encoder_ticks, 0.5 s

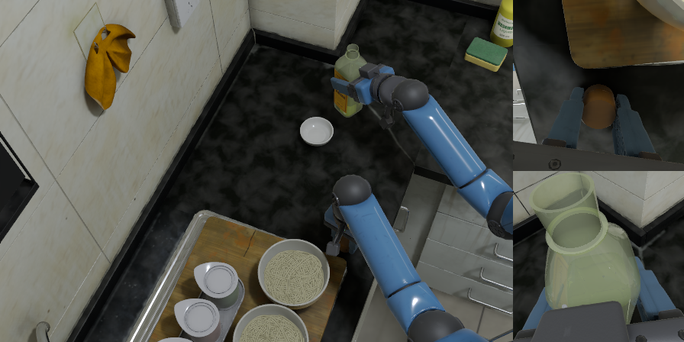R joints 29 11 102 -1 -53 1, 608 -514 158, 75 -44 -50, -50 -86 0, 66. L joints -43 33 64 0 -97 -60, 480 -161 21, 0 0 -100, 97 -23 0, 34. Torso joints 663. Camera 332 459 1358, 26 -46 -85, -91 -40 -7
2379,2173,3212,2031,1444,2063,66,1556,2425,2774,2047,945,1364,34,663

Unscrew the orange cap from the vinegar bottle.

2378,2171,3216,2031,1443,2064,56,1556,2425,2774,2047,945,1364,55,664
